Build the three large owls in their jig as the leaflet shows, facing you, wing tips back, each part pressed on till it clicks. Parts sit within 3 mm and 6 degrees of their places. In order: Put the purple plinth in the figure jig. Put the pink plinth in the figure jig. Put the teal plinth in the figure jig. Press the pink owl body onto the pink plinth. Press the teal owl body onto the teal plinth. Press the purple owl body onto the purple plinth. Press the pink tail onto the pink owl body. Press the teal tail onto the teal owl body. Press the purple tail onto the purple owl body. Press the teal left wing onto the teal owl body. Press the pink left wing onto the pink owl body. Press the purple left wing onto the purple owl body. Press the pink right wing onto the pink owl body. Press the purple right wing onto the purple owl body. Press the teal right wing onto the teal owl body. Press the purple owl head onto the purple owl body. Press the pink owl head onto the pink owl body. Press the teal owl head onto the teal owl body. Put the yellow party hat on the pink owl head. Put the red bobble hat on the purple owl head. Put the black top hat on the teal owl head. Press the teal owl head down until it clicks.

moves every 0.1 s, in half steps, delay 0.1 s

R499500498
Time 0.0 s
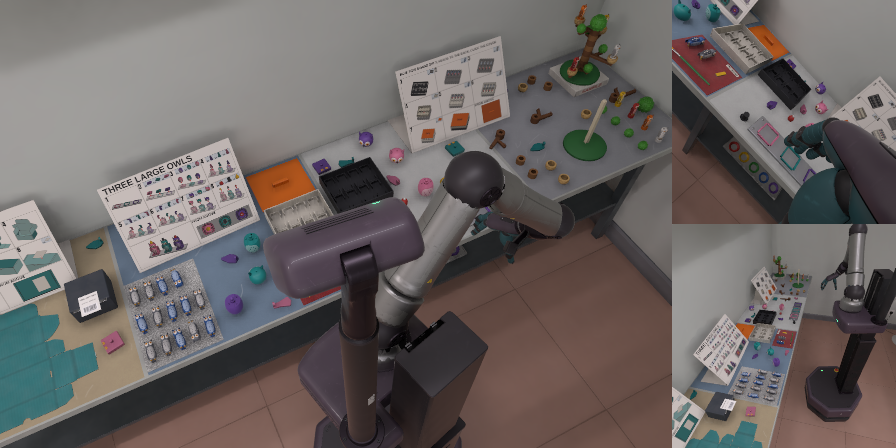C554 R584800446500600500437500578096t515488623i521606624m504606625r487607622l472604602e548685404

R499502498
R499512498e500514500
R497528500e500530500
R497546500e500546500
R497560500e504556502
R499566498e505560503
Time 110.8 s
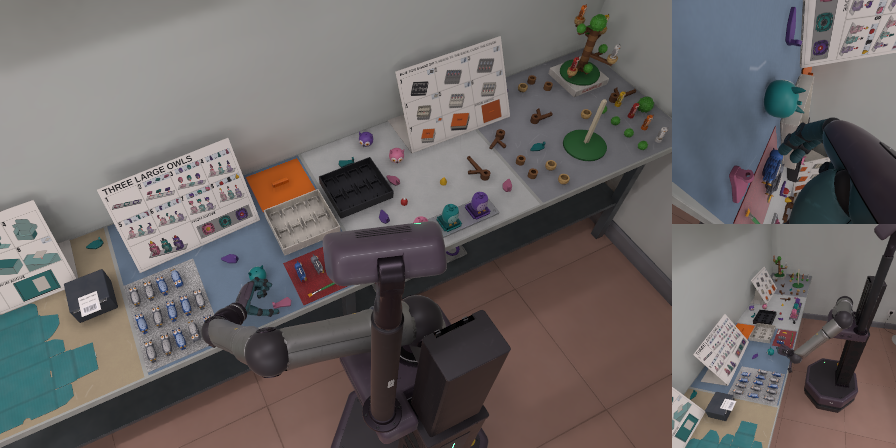C554 R433866447577557528467500594073t515503624i524591625m506591625r490540566l479539560e452772365

hold
hold
R503498500
R504498502
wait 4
Rt500498501i499502501m499494499
Rt500494501i496507501m499475491
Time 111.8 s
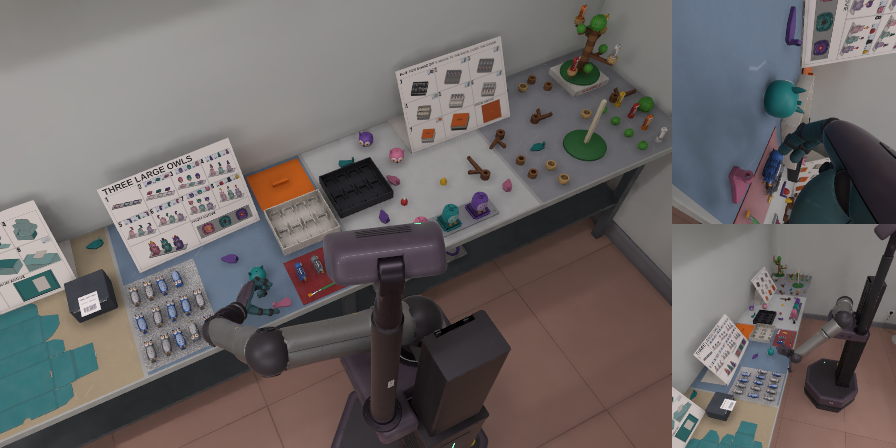C554 R433866447577557528466500594073t515503624i524591625m506590625r490540566l479539560e452771365

Rt500489500i493512500m499461473
Rt500488499i493511498m500462460
Rt500491498i496507498m499479463
Rm500492480
Ri498501500m501498492
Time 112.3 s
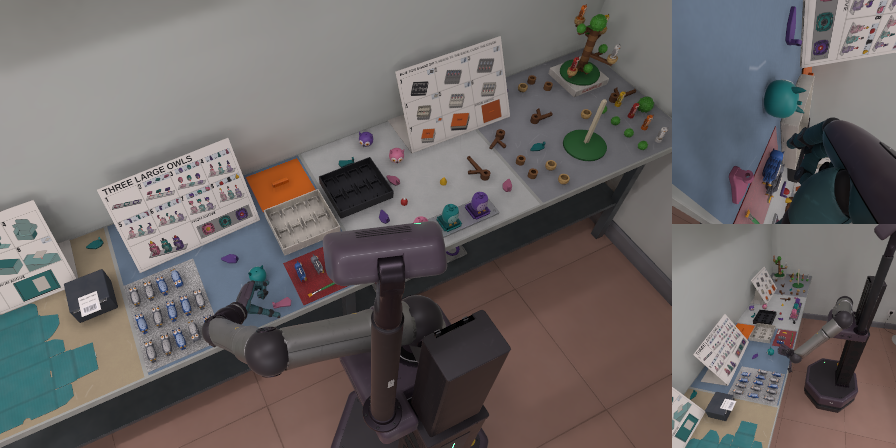C554 R433866447577557528466500594071t515489623i516605624m505545581r490540566l479539560e452771365

Rm501499495
R502502499t500505501i499494501
R500516500500498500500t500511501i500483501
R498530501499498498500t500514501i500484501
R498534501t500513500i500487500
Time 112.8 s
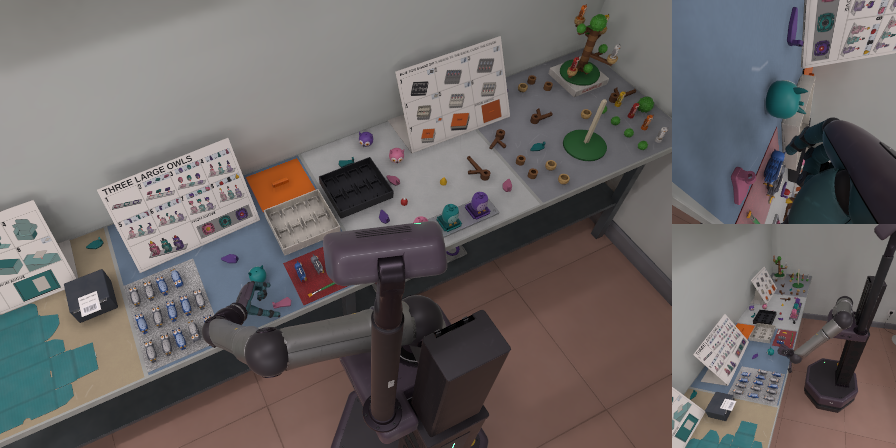C554 R433867447577557528466500594057t515496624i515593625m506544575r490540566l479539560e451772365

R498532501t500512500i500487500
R502526499t500513500i500487500
R502524499t500513500i500488500
R502524499t500511500i500488500
R503522500t500509500i500489500
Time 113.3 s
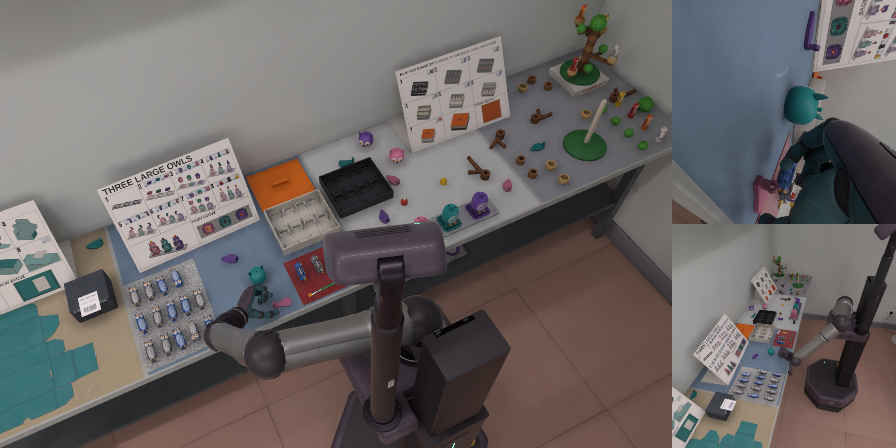C554 R432874447577557528466501594025t515517624i515572625m506543574r490540566l479539560e450778367

R503516500t500509500i500495500
Rt500510500i500496500
Rt500502499i500495499l500500499
Rt501510497i502485496m500500497r500501498l500500498
Rt500503499i500497499m500500499r500501500l501500500
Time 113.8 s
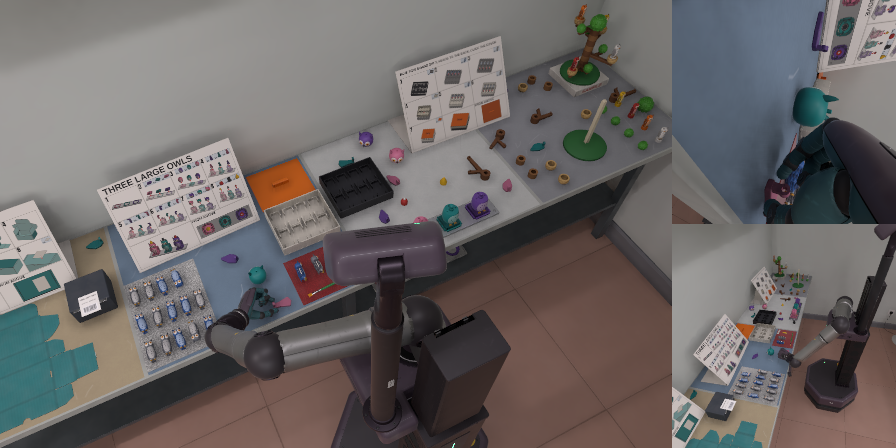C554 R433876447577557528466501594011t515527624i515563625m506543574r490540566l478539560e449780367

Rt501512497i501492497m500500498r500501498l501500499
Rt499499502i499503503m500500502r500500501l500500501
Rt499499502
Rt500496501i499504501m500500501
Rt501508498i501493497m500500498r500500498l501500498
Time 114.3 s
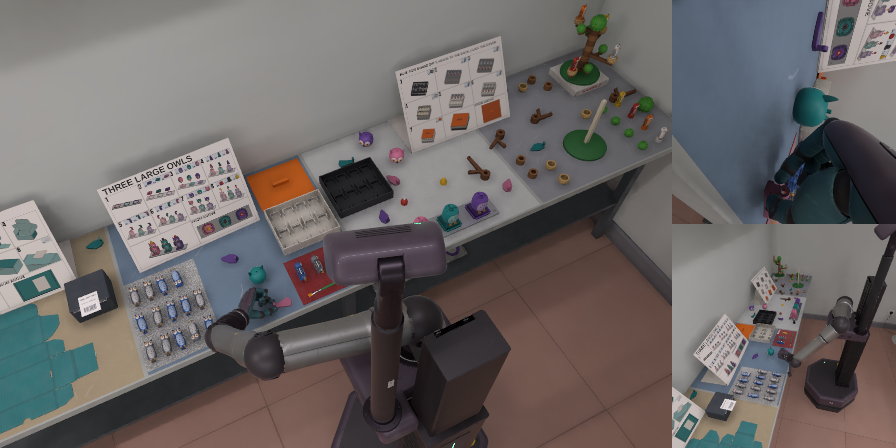C554 R432876447577557528466501594005t515531624i516559626m507543574r490540566l478539559e449780367

Rt501513497i502488496m500500497r500500497
Rt500503501i500499501m500500501r500500501l501500500
Rt500499500i500502500m500500502r500500502
Rt501503499i501497499m499500500r500501500l499500500
Rt501508497i501492497m500500497r500500497l500500497
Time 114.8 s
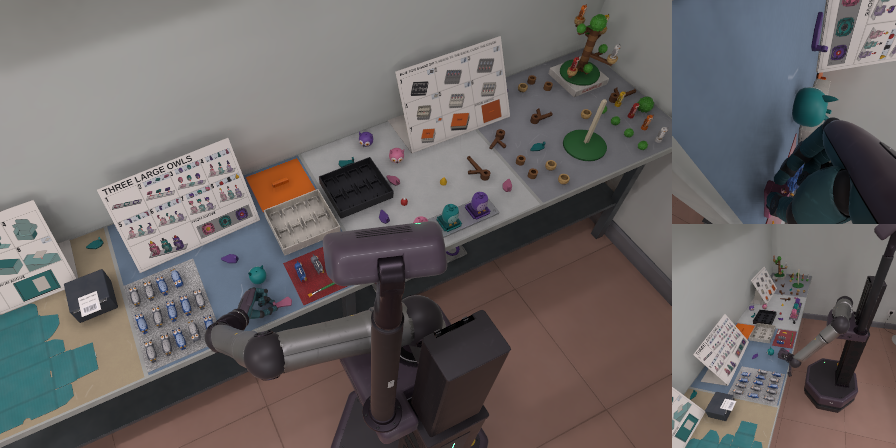C554 R432876447577557528466500594001t515534624i516557625m507544574r490540566l479539559e449779367

Ri501493497
R502498499t501510497i501492497m500500497r500500497l501501497
R502494499t501507498i501494498m500500497r500500497l501501498
R502488499t501504500i500497500m500500497l501501498
R502478499t501502500i500498500m500500497r500500497l500500498
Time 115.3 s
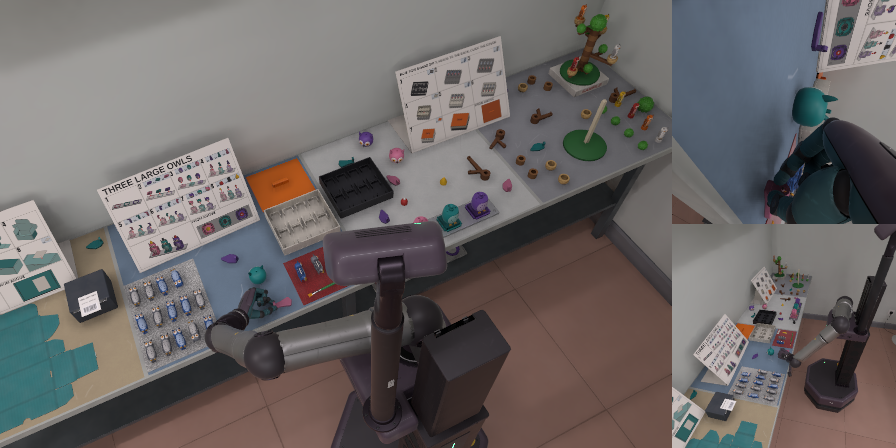C554 R432876447577557528466501594000t515535624i516556624m506544569r490541561l479540554e449779367

R503466500m500500497r500501498l500501499
R503454500t501504499i501496499
R503450500m500500499
R502452499
R502462499
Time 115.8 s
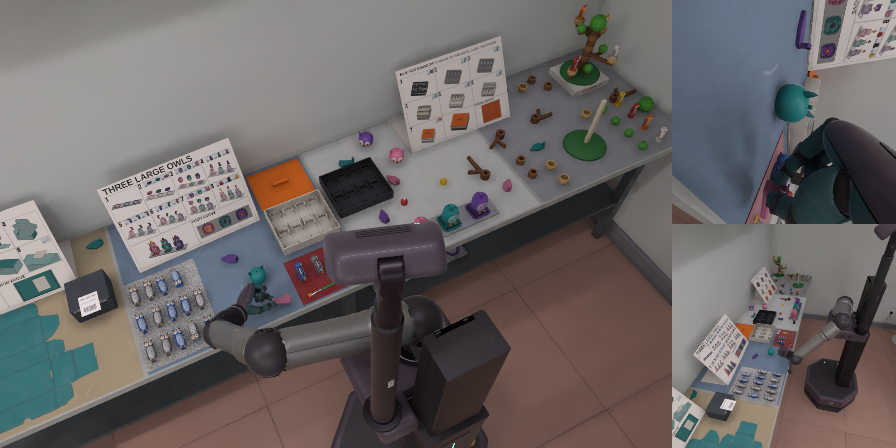C554 R432868447577557528466501594000t516535624i517556625m506544566r490541559l479541553e451773366

hold
hold
R503496500
hold
hold
R506472501501500502500t500504499i500497499m500500501r500500501l500499501
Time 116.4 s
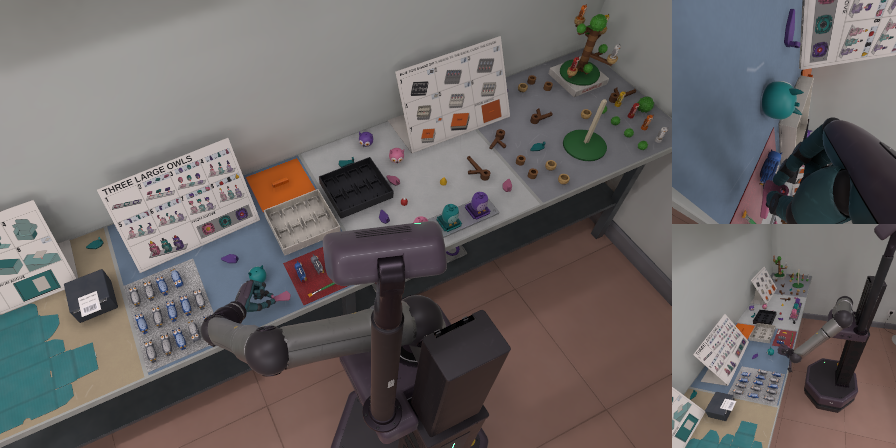C554 R433865447577557528466501594000t516535624i517556625m506544566r490541559l479541553e452771366

R512442506502502503500
R530408515506508511500
R551390529509516518500m500500501
R578390543512524528500
R600400556516530536500
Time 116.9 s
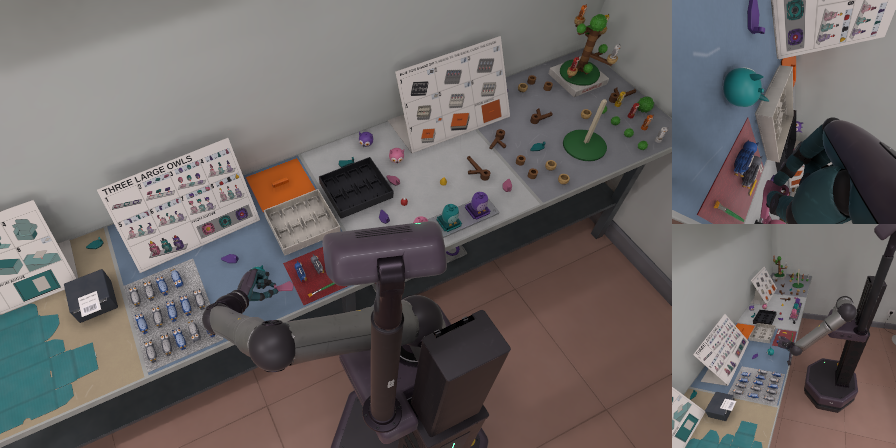C554 R437851450575561526471495595000t515535624i516556625m507544567r490541560l478540554e455762364

R618420565520534541500
R626436568522536544500
R632450569522538547500
R634462569523540548500
R637470573523540548500
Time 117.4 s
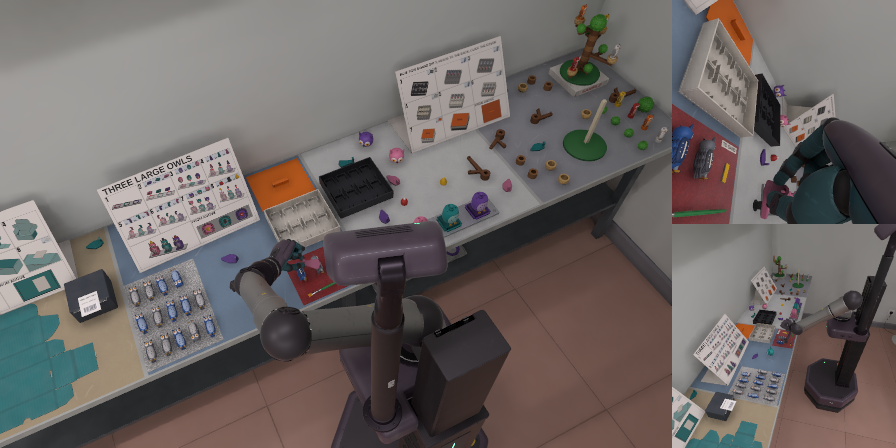C554 R463837465557580518502476597000t515535624i516556625m507544568r490541560l478540554e464745364

R637478573523540548500
R637484573523540548500
R638490571523540548500
R638494571523540548500
R638496571524540550500
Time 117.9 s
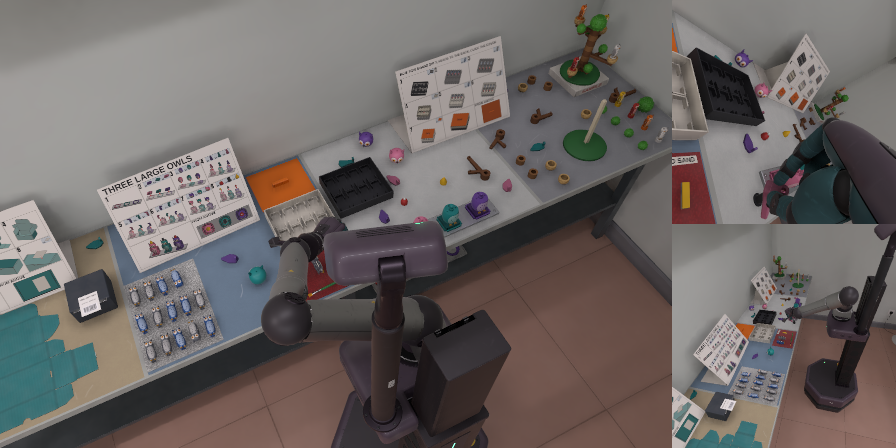C554 R489834480532593519538469587000t515535624i516556625m507544568r490541560l478540554e463743373

R637498570526540548500
R637502570525540547500
R637504570523540548500t501505499i501496499
R639508569523540548500i501495499m500500499
R639514569524538550500t501506498i501494498r499501499l500500499
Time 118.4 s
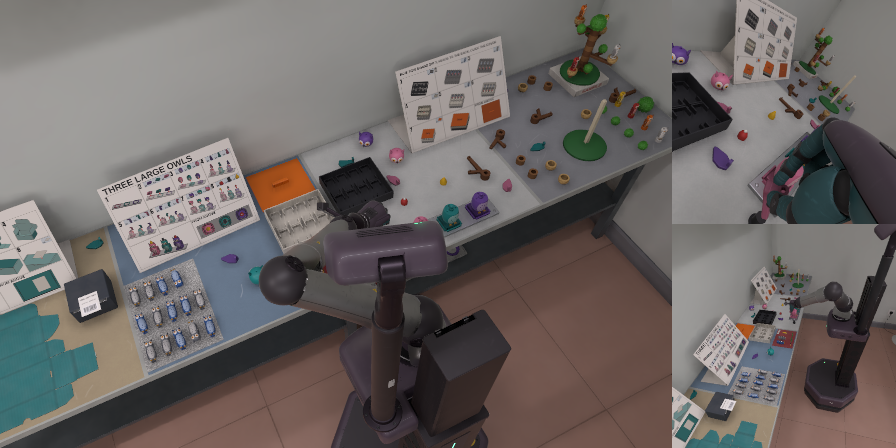C554 R513835494508596528567474569000t515535624i516556625m507544568r490541560l479540554e461742390

R638520567525538547500m500500498
R635530567523538548500l500501499
R629540563522538547500r500500499e600484668
R612560554520534541500e593510656
R589574542515526532500e570538636
